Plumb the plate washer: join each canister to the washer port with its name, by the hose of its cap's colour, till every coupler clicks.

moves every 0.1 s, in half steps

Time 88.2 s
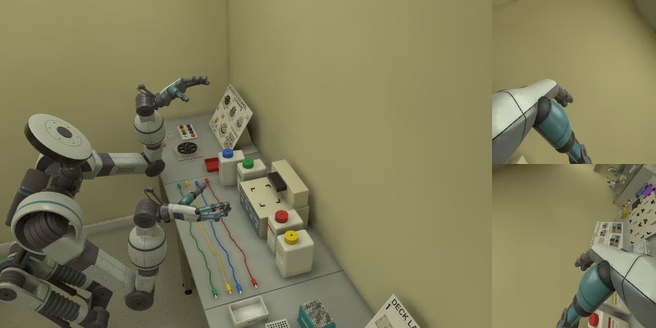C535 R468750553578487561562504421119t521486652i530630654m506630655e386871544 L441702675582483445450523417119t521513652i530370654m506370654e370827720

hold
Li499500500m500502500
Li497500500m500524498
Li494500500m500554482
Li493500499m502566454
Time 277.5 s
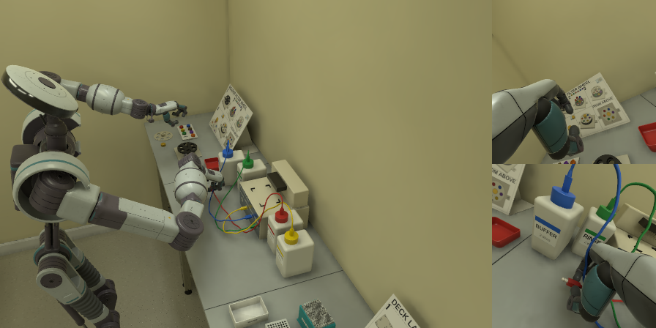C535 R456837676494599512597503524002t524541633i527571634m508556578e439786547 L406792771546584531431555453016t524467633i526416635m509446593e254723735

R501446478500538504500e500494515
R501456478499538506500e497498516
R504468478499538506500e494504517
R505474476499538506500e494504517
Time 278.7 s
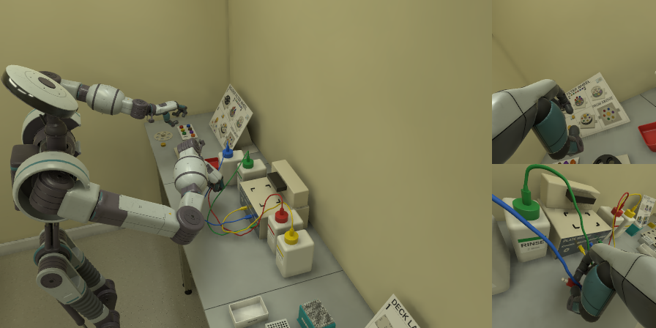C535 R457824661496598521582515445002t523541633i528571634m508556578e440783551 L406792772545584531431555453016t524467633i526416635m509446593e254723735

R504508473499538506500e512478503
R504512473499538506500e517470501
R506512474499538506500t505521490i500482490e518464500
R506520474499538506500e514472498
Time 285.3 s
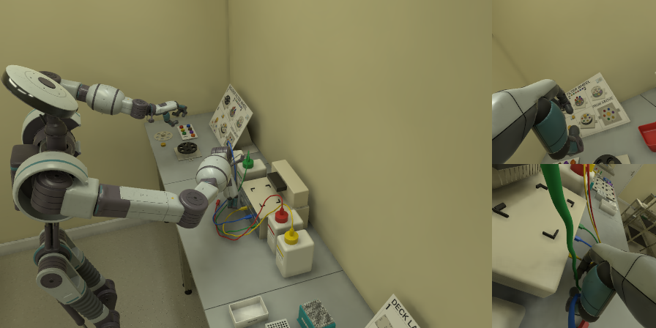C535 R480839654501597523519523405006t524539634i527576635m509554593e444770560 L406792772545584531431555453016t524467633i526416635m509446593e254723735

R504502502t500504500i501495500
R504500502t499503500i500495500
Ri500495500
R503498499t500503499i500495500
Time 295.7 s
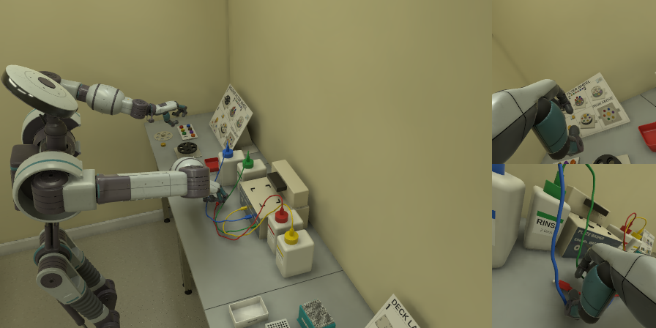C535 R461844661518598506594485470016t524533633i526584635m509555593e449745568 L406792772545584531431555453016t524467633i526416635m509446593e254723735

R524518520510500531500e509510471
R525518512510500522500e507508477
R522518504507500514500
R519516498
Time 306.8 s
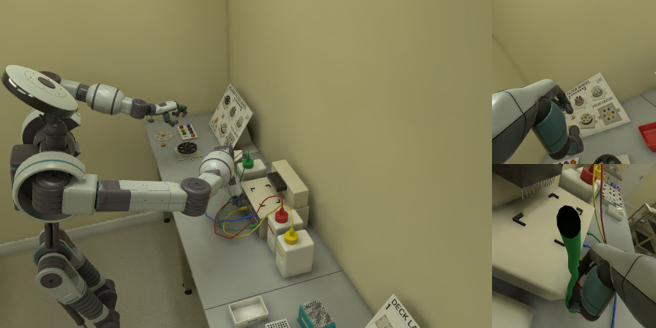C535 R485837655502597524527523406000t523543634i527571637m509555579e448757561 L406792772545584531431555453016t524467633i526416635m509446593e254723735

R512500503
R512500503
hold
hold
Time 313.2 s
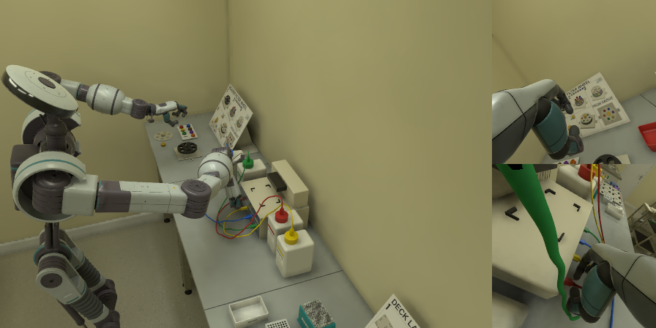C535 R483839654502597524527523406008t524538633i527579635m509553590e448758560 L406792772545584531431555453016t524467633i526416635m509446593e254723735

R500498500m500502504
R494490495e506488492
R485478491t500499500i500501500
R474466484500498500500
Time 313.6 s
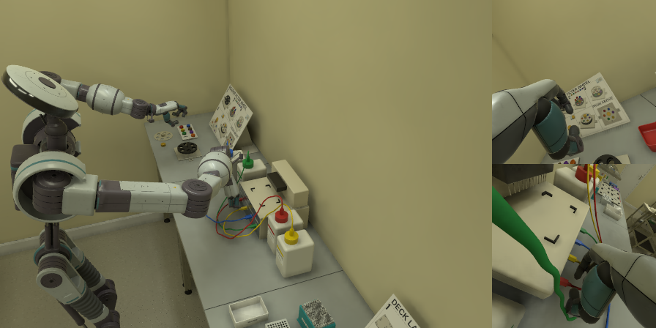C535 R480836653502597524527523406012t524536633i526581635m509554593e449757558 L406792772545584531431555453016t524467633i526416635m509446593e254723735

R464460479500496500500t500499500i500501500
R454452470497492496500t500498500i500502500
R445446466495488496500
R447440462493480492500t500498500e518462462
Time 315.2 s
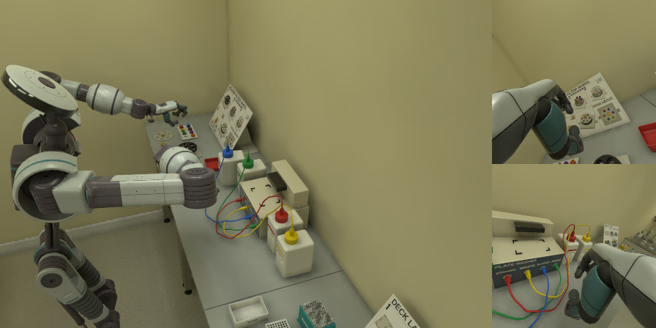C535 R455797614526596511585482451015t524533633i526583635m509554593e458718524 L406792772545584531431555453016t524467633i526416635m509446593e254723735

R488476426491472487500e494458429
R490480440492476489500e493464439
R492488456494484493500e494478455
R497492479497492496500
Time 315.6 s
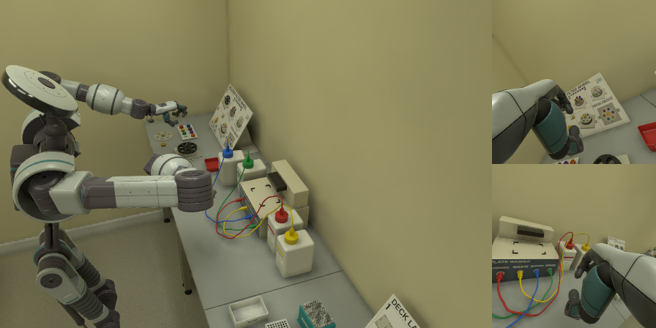C535 R453793602532594511590474465015t524533633i526583635m509554593e457711511 L406792771546584531431555453016t524467633i526416635m509446593e254723735

R501498494498498499500
hold
hold
R500498500
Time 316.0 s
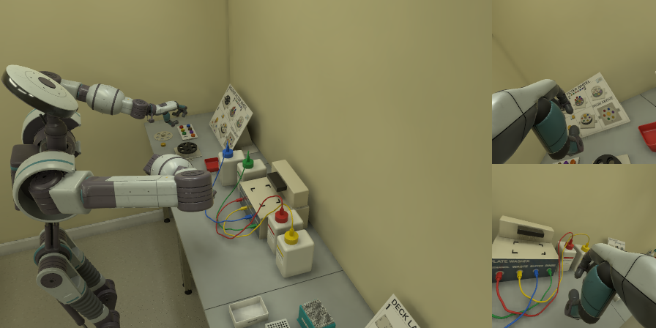C535 R453793602532594510590473466015t524533633i526583635m509554593e457710510 L406792772545584531431555453016t524467633i526416635m509446593e254723735

hold
hold
hold
hold
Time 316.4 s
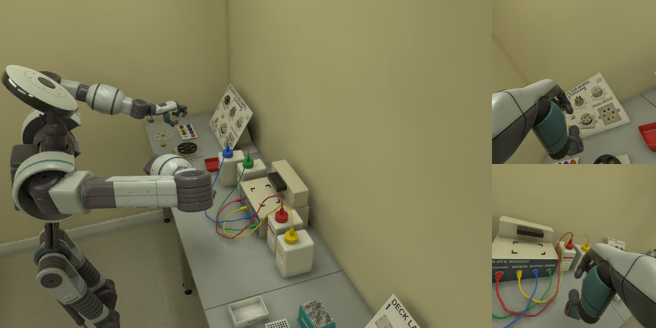C535 R453793602532594510590473466015t524533633i526583635m509554593e457710510 L406792771545584531431555453016t524467633i526416635m509446593e254723735

hold
hold
hold
hold
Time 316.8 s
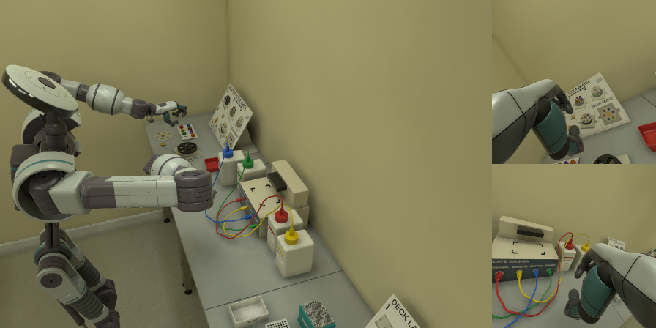C535 R453793602532594510590473466015t524533633i526583635m509554593e457710510 L406792772545584531431555453016t524467633i526416635m509446593e254723735

done
